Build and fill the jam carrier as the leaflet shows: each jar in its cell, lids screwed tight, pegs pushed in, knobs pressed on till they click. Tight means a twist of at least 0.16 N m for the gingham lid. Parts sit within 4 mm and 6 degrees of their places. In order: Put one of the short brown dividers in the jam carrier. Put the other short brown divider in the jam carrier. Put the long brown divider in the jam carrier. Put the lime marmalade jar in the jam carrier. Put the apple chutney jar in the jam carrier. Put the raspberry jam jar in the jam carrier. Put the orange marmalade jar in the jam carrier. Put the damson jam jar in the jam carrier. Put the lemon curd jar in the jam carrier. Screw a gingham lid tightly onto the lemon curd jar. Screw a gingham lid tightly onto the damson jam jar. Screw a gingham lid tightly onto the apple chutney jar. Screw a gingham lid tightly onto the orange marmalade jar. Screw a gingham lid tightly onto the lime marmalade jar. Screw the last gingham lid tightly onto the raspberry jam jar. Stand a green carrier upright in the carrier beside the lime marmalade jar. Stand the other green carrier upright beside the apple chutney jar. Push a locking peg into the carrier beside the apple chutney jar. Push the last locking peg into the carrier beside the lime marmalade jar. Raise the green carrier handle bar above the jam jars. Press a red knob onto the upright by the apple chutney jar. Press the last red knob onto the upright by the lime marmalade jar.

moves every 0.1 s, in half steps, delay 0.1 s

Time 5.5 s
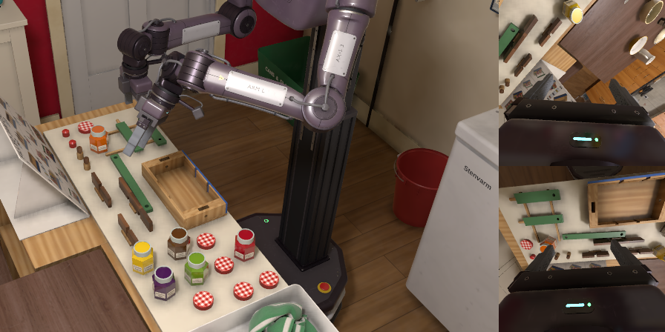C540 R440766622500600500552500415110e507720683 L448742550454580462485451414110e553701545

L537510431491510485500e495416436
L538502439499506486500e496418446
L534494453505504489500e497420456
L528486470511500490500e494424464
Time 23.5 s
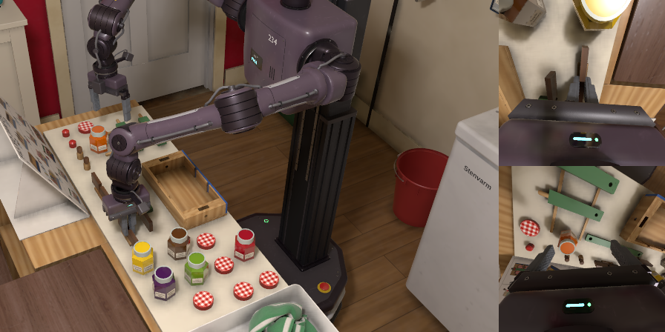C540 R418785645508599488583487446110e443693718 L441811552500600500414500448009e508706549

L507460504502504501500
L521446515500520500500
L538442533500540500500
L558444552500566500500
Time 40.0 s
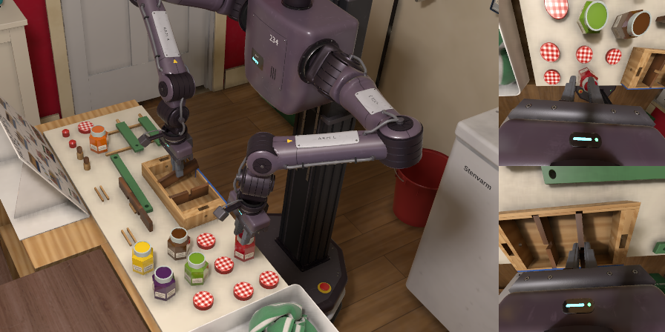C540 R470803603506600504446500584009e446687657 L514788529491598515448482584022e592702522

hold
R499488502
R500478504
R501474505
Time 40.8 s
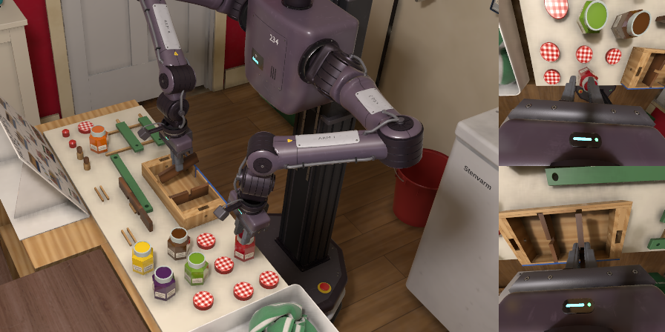C540 R469798604505600504446500584009e446684659 L514788529491598515448482584022e592702522

hold
R501498503
hold
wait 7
R499488502493500512500
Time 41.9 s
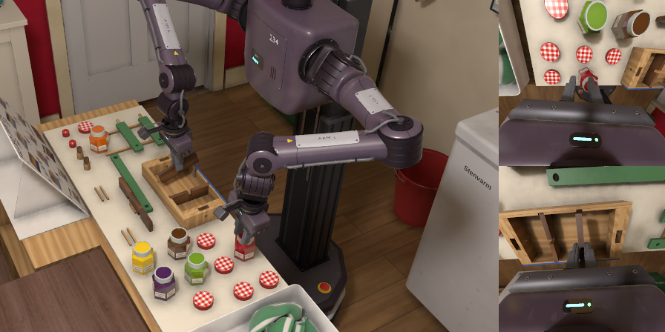C540 R469797603506600504446500584009e446684659 L514788529491598515448482584022e592702522

R499480502484500523500
R499490502481502528500
R497506501482502529500
R497512501489500519500
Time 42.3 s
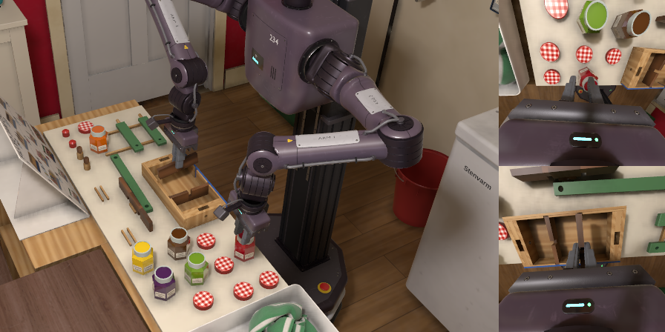C540 R469795603489599492447500585009e447681660 L514788529491598515448482584022e592702522

R499510502495500509500
R501506503
hold
hold
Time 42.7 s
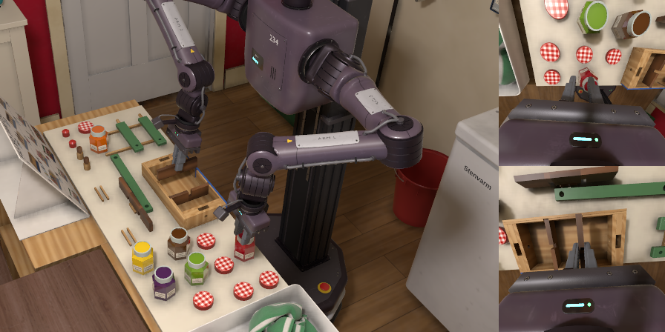C540 R469797603482598489447500585009e448682657 L514788529491598515448482584022e592702522

R501498503
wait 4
R501500503
R501502503501500498500
R501504503
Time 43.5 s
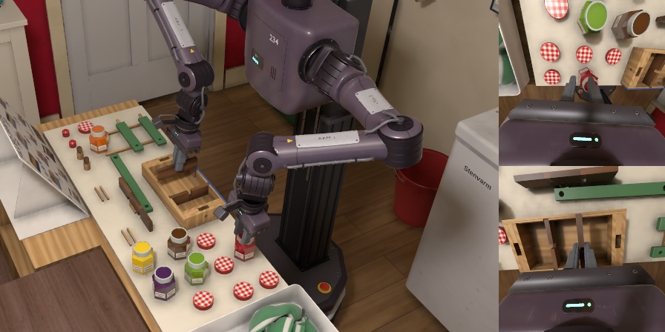C540 R469797603482598489447500585009e448682657 L514788529491598515448482584022e592702522

R501508503
R501510503e502504492
R501510503e502502492
R500508500
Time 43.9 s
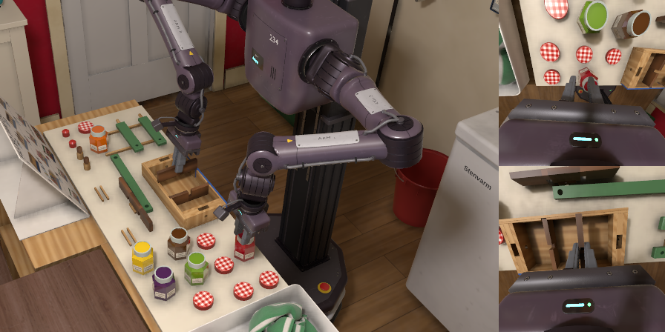C540 R469800603483598489447500585009e448683656 L514788529491598515448482584022e592702522

R501510503
R501510503
R501510503
R501510503
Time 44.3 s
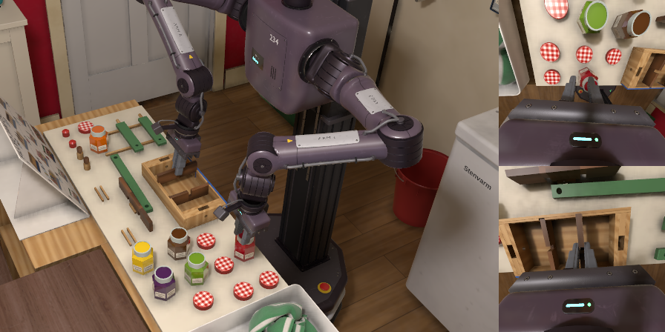C540 R469802603483598489447500585009e448684655 L514788529491598515448482584022e592702522

R501510503
R501510503
R501510503
R501510503
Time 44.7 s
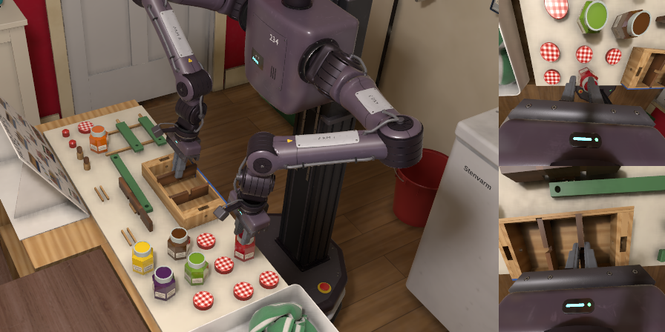C540 R469804603483598489447500585009e448686655 L514788529491598515448482584022e592702522

R501510503
R501510503
R501510503
R501508503
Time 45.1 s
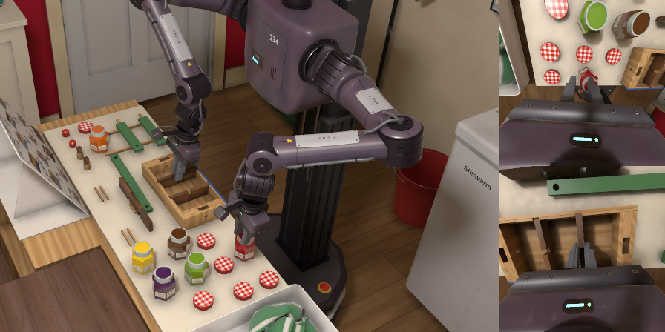C540 R469807603483598489447500585009e447688654 L514788529491598515448482584022e592702522

R501508503
hold
hold
R501502503
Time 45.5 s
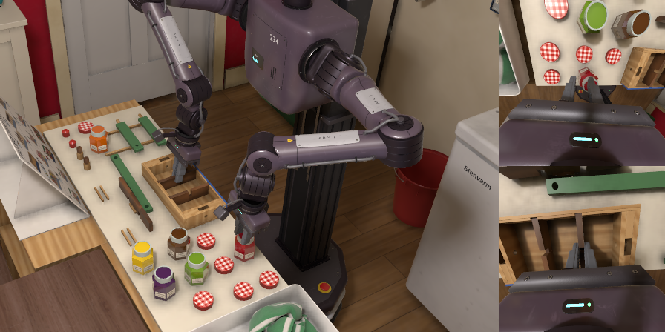C540 R469808603482598489447500585009e447689653 L514788529490598515448482584022e592702522

hold
R501498503500500500500
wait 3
R501500503500500500514
R501500503500500500513
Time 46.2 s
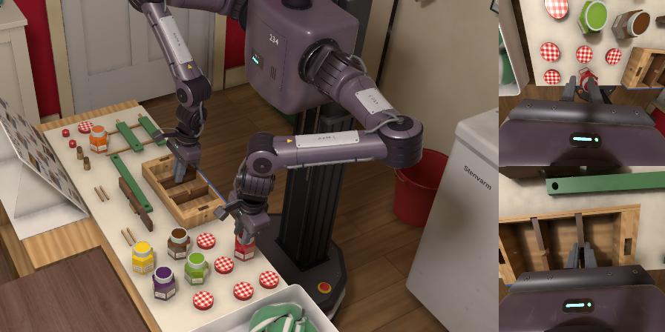C540 R469808603482598489447500585009e447689653 L514788529491598515448482584022e592702522

hold
hold
hold
hold
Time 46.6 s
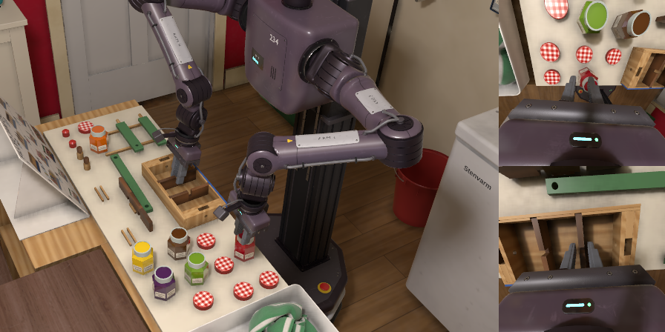C540 R469808603482598489447500585022e447689653 L514788529491598515448482584022e592702522

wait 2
R501482503501500498500
R499466502499500497506
R495464497499508497500
R488468493499522495500
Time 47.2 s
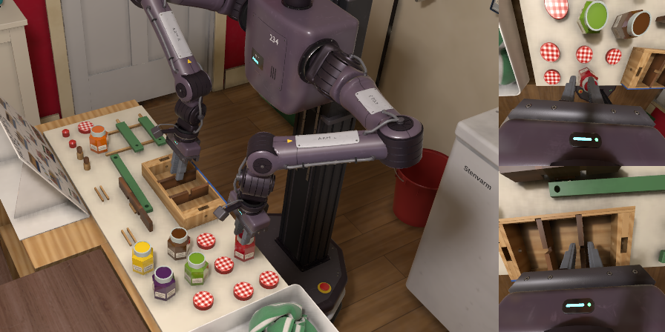C540 R468804603484598489448501585022e447686655 L514788529491598515448482584022e592702522

R470472480496548491500
R455476470494570487500
R445480464496586484500e489518510
R441484462496592484500e494522499
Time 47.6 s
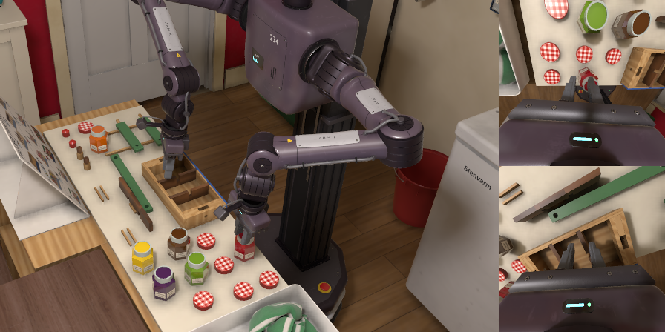C540 R459798596489599493497506600028e445687659 L514788529491598515448482584022e592702522

R440488461498596485500e495534490
R441494462499596486500e499540478
R445500464502588489500e505536473
R451502470502578492500
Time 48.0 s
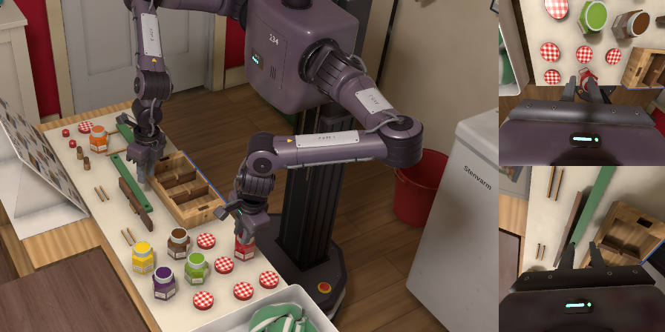C540 R447796588496600498558504582028e444693657 L514788529491598515448482584022e592702522

R466506479501556494500
R480510487500534496500
R490508494501518498500
R496506500500508500500
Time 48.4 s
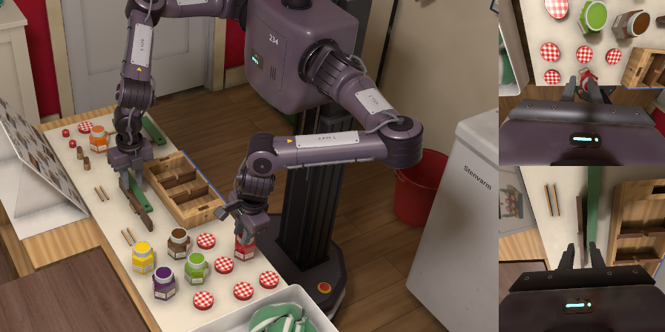C540 R440798583501600500585499553028e446700652 L514788529491598515448482584022e592702522

hold
R501500503
hold
hold
R502522504
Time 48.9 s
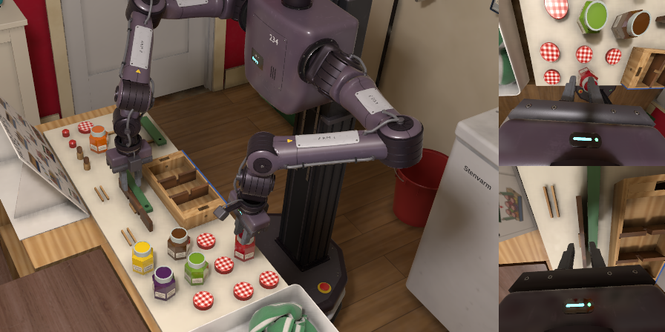C540 R440799583501600500585499552028e446700652 L514788529491598515448482584022e592702522

R502544504
R502550504501502503500
R501542503
R501528503500500500500
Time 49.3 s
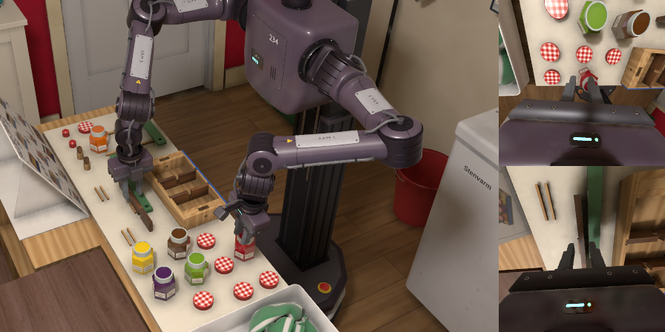C540 R440808583500600501586500552028e446705650 L514788529491598515448482584022e592702522

R501514503
hold
R501500503
R501498503500500500472
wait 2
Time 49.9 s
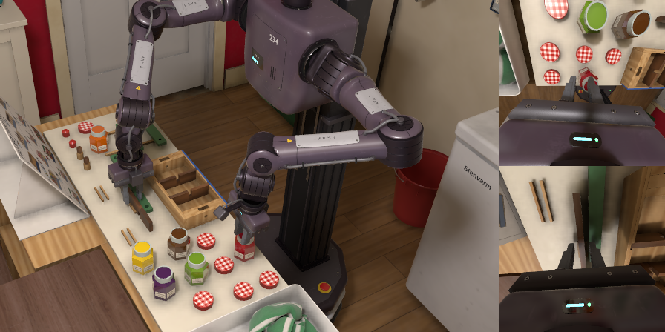C540 R440811583500600501585499552028e447708649 L514788529491598515448482584022e592702522

hold
hold
hold
hold
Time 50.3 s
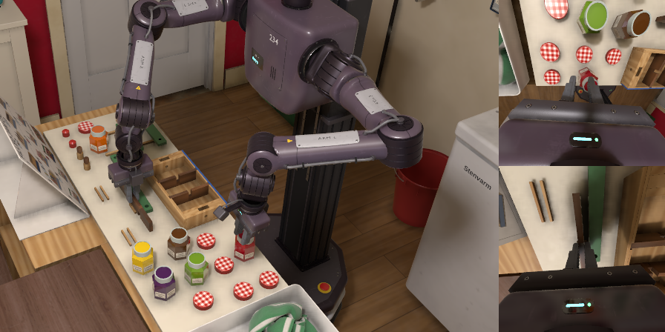C540 R440811583500600501585500552009e447708649 L514788529491598515448482584022e592702522

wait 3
R502482504
R506462506
R524448515e493464515
R546442524
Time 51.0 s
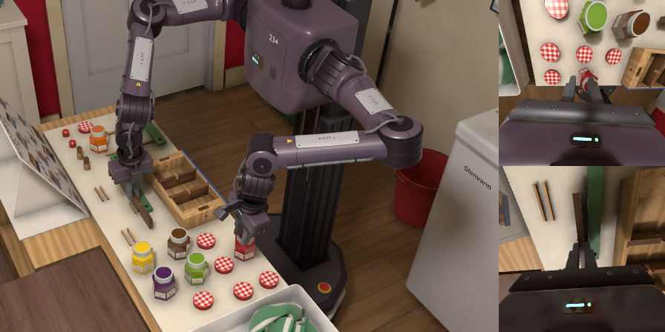C540 R440807583500600501585500552009e446705651 L514788529491598515448482584022e592702522

R567442536
R586448543
R593460547501498498500
R589472545e500472512
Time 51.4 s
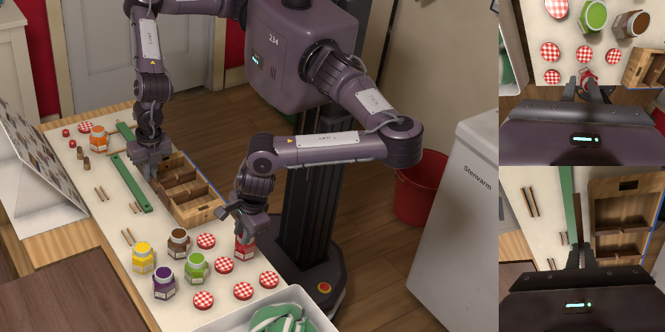C540 R455795590500600500585500552009e443697658 L514788529491598515448482584022e592702522

R573490538501498498500e507468500
R553508528e506486494
R530520516
R512524507
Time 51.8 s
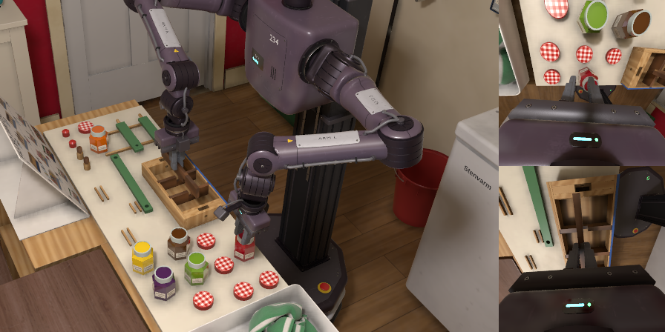C540 R470793598500600501585500553009e443692659 L514788529491598515448482584022e592702522

R502520504
R501512503
hold
hold
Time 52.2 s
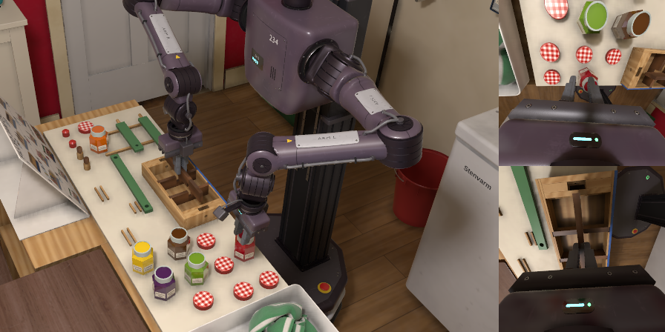C540 R472797599501600501585499553009e443695658 L514788529491598515448482584022e592702522

hold
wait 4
R501500503
R501502503
R502504501
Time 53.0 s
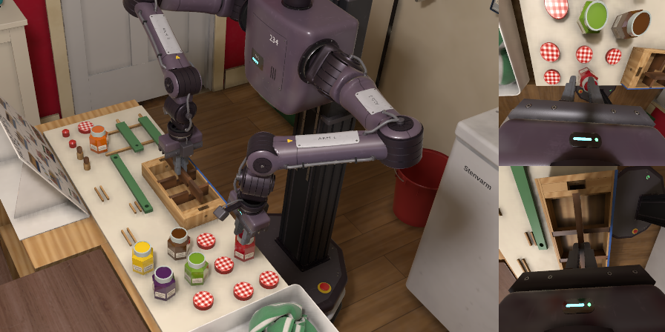C540 R472797599500600501585499553009e443695658 L514788529491598515448482584022e592702522

R500508500497500501500
R499510502
R500510504
R502510504
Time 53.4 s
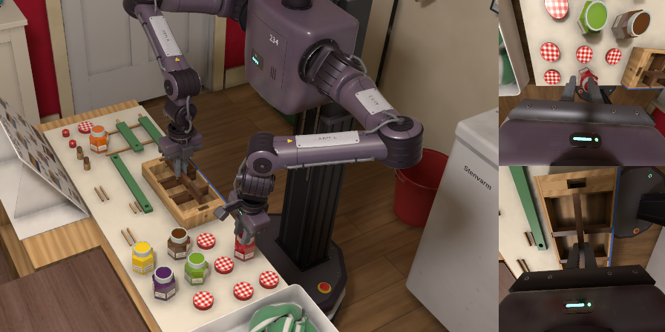C540 R472799599500600500585500553009e443696658 L514788529491598515448482584022e592702522

R503510502
R501508503
R499508502
R499510502
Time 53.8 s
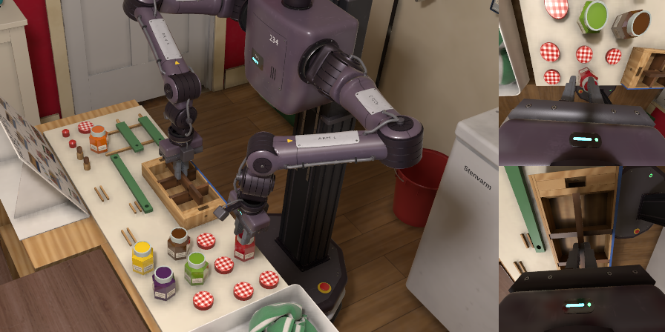C540 R472801599500600500585500553009e443698658 L514788529491598515448482584022e592702522

R501510503
R501510503
R501510503
R501510503
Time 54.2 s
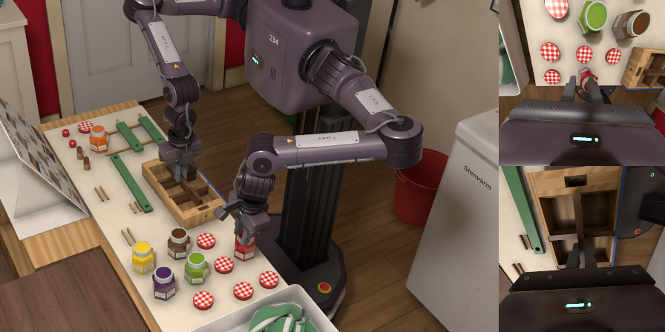C540 R472804599500600500585500553009e443699657 L514788529491598515448482584022e592702522

R501514503
R502516501
R502516501
R502500501
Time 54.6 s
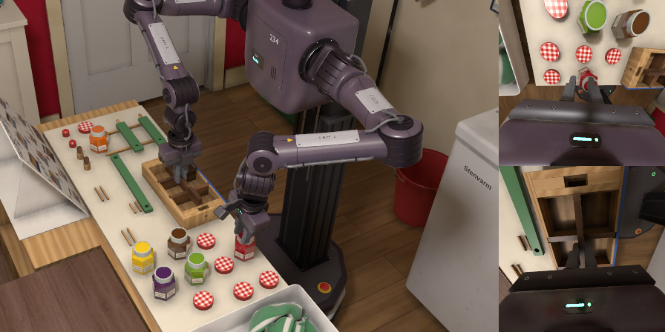C540 R472805599500600499585500553009e443700657 L514788529490598515448482584022e592702522

hold
hold
R502500501
hold
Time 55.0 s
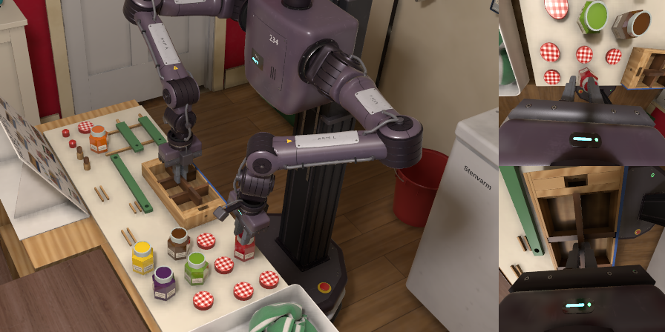C540 R472805599500600500585500553009e443700657 L514788529491598515448482584022e592702522

hold
R502486501
R502472501
R502466501
